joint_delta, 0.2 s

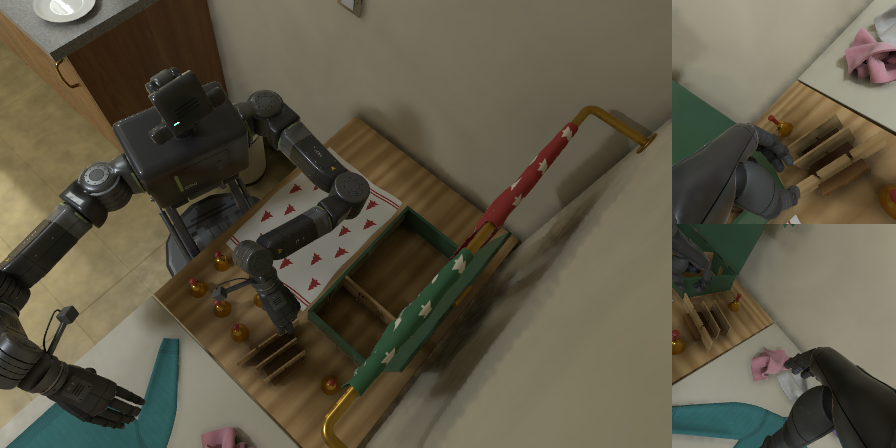R joints 103 65 -54 87 95 -92 -8, 520 -381 1062, 0 0 -100, 85 52 0, 96, tips 15 -12 123, 21 106 124, 4 106 125, -13 107 122, -28 104 102. L joints 97 13 -77 98 52 -99 81, 535 -21 910, 0 1 -100, -100 -7 0, 24, tips 15 -27 125, 24 -66 125, 6 -66 125, -10 -40 66, -22 -39 60. Torso joints 180. Base. Camera 784 -98 2052, -32 28 -91, 54 84 7

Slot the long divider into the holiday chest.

R499500500501500500501500t500500500i500500500m500500500r500500500l500500500 L482454478449471526508501t500500500i500500500m500500500r500501500l501501500 B500500500
